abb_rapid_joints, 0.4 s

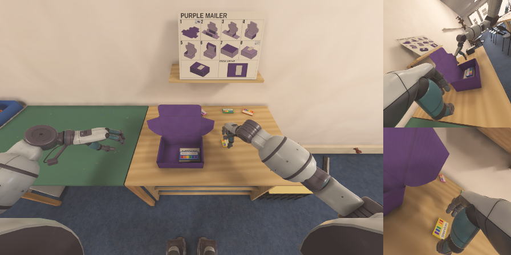R joints 25 46 -38 115 23 -68 43, 586 -223 856, 0 0 -100, 100 8 0, 82, tips 21 7 153, 30 109 154, 6 109 154. L joints -12 57 13 112 108 -58 -63, 465 375 977, 18 -34 -93, -44 82 -38, 35, tips 22 -30 153, 30 -86 154, 6 -86 154. Torso joints 567. Base. Head 0 50. Camera 106 0 1543, 64 0 -77, 0 -100 0
T_ROB_R: MoveAbsJ [24.8,46.4,-38.4,114.7,22.9,-67.5,43.0], vmax, fine, tool0;
T_ROB_R: g_MoveTo 81.8;
T_ROB_R: Set_thumb [21.3,6.7,152.9];
T_ROB_R: Set_index [29.9,108.9,154.5];
T_ROB_R: Set_middle [5.7,108.9,154.5];
T_ROB_L: MoveAbsJ [-11.9,57.4,12.6,112.5,108.5,-58.5,-63.1], vmax, fine, tool0;
T_ROB_L: g_MoveTo 34.8;
T_ROB_L: Set_thumb [21.6,-30.5,152.9];
T_ROB_L: Set_index [30.0,-85.7,154.3];
T_ROB_L: Set_middle [5.9,-85.6,154.2];
Set_torso [567.1];
Set_base [0.0,0.0,0.0];
Set_head [0.0,50.1];

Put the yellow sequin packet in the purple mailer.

T_ROB_R: MoveAbsJ [24.0,45.0,-40.1,111.3,20.5,-64.2,43.4], vmax, fine, tool0;
T_ROB_R: g_MoveTo 82.1;
T_ROB_R: Set_thumb [21.4,6.5,152.9];
T_ROB_R: Set_index [29.9,109.0,154.5];
T_ROB_R: Set_middle [5.7,109.1,154.5];
T_ROB_L: MoveAbsJ [-12.0,57.4,12.6,112.5,108.5,-58.5,-63.1], vmax, fine, tool0;
T_ROB_L: g_MoveTo 34.9;
T_ROB_L: Set_thumb [21.6,-30.3,153.0];
T_ROB_L: Set_index [30.1,-85.8,154.3];
T_ROB_L: Set_middle [5.9,-85.7,154.2];
Set_base [-0.1,-0.1,0.0];
